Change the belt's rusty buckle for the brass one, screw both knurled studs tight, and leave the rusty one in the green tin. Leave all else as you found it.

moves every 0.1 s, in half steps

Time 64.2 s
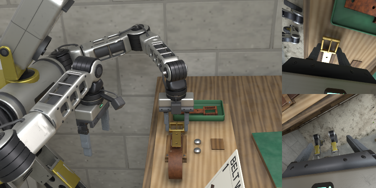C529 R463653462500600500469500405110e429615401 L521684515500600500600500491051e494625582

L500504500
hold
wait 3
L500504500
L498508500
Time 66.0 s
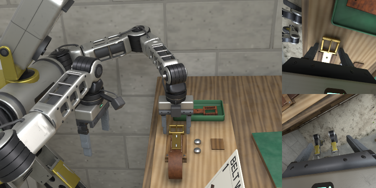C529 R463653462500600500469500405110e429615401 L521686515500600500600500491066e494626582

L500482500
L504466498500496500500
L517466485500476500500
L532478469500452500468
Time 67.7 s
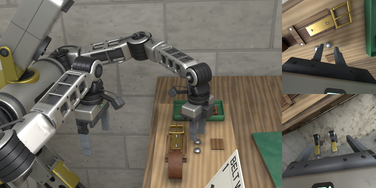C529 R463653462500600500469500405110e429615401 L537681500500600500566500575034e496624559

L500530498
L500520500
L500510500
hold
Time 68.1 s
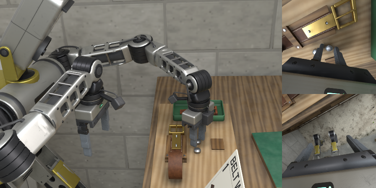C529 R463653462500600500469500405110e429615401 L537686499500600500566500575034e496626559

hold
L500500500500500500466
hold
hold
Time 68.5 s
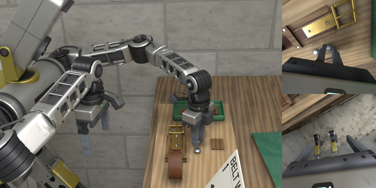C529 R463653462500600500469500405110e429615401 L537686499500600500566500575021e496626559

hold
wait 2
L500484500500496500500
L498468502500486500500
L492468505500456500500
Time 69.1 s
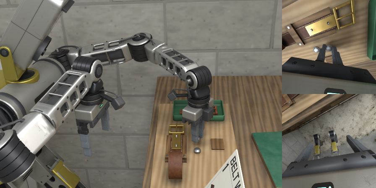C529 R463653462500600500469500405110e429615401 L537682499500600500562500578021e496625559

L487478507500426500500
L483486509500410500500
L479492510500402500500
L477496510500400500500
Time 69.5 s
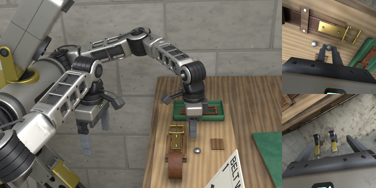C529 R463653462500600500469500405110e429615401 L532679502500600500494500600021e495621563

L477498510500400500500e495478518
L477498512500400500500
L477500510500400502500
L479500510500400502500
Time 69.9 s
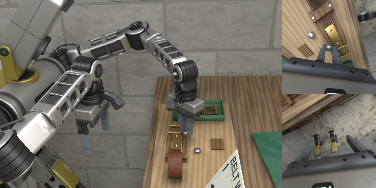C529 R463653462500600500469500405110e429615401 L528679503500600500434500575021e494617567

L479500512500400500500
L477500512500402500500
L477502510500410502500
L479504510500438502500
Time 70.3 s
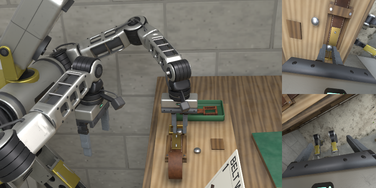C529 R463653462500600500469500405110e429615401 L522679506500600500400500508021e493614571

L479506510500470500500
L486502505500488500500
hold
hold
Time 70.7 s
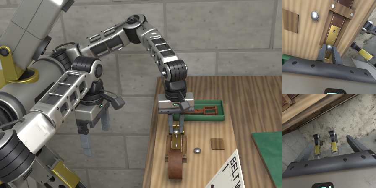C529 R463653462500600500469500405110e429615401 L520679507500600500400500499021e492613573

hold
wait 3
L502510502
L502518502e500500496
L502518500e500500496
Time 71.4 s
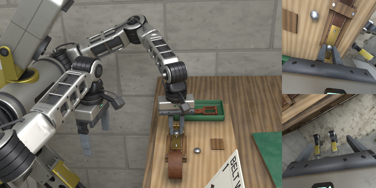C529 R463653462500600500469500405110e429615401 L520682507500600500400500499021e492613572

L502512498
L500508500
hold
hold
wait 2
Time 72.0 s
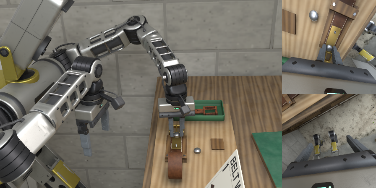C529 R463653462500600500469500405110e429615401 L521683507500600500400500499021e493613572

L500502500500548500500
L500502500500598500500
L500502500500616500500
L500502500500618500500
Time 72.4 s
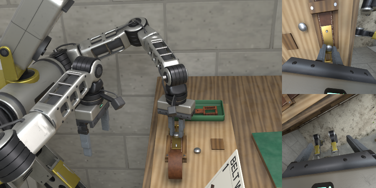C529 R463653462500600500469500405110e429615401 L521683507500600500415500553021e493616573

L500502500500618500500
L500502500500618500500
L498502500500616500500
L500502500500616500500e502508502
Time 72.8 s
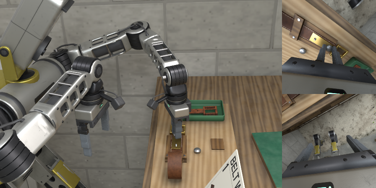C529 R463653462500600500469500405110e429615401 L521683507500600500487500599021e494620573

L500504500500618500500
L500502502500618500500
L500502502500618500500
L498502502500618500500
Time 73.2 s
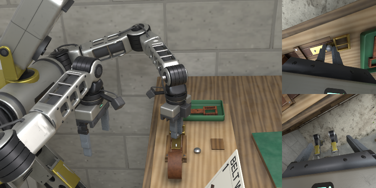C529 R463653462500600500469500405110e429615401 L521683507500600500560500580021e495622574

L498502500500616500500
L500502500500616502500e502506498
L500502500500618502500
L500502500500618500500
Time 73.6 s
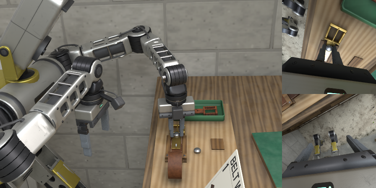C529 R463653462500600500469500405110e429615401 L521683507500600500600500494020e495624574

L500502500500616500500
L500502500500616500500
L500502500500618500500
L500502500500618500500e502506498
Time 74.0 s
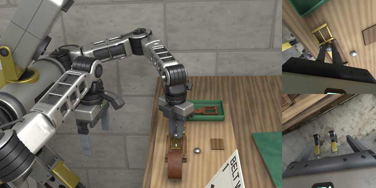C529 R463653462500600500469500405110e429615401 L521683507500600500559500419020e496626575

L500502500500616500500
L502502500500616500500
L502502500500618500500
L502502500500618500500
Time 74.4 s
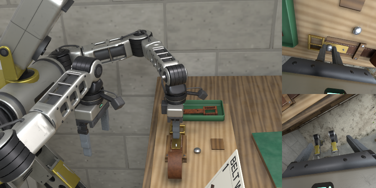C529 R463653462500600500469500405110e429615401 L520683507500600500475500403020e496628575

L502502500500618500500e500502500
L502502500500608500500
L502504498500568500500
L502502498500526500500
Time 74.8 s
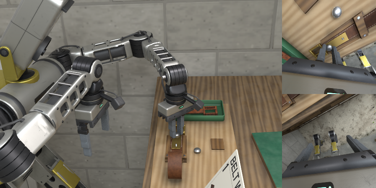C529 R463653462500600500469500405110e429615401 L520683507500600500419500442020e496629575

hold
hold
L502504498498498500515
L502504498498498500510
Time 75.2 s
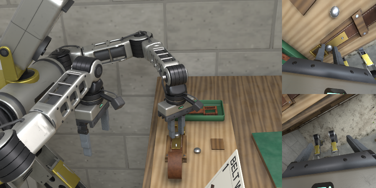C529 R463653462500600500469500405110e429615401 L521683507500600500416500446035e496629575

L500500500500490500500
L498494500500450500500
L500490500500406500500
L500492500500384500500
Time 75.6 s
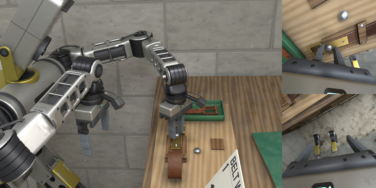C529 R463653462500600500469500405110e429615401 L521682507500600500441500419030e496628575

L500498500500382500500e498486500
L500500500500382500500
L500500500500382500500
L500500500500382500500
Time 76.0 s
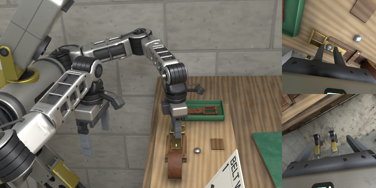C529 R463653462500600500469500405110e429615401 L521682507500600500525500403030e496626575

L500500500500382500500
L500500500500382500500
L500500500500382500500e498486498
L500500500500382500500
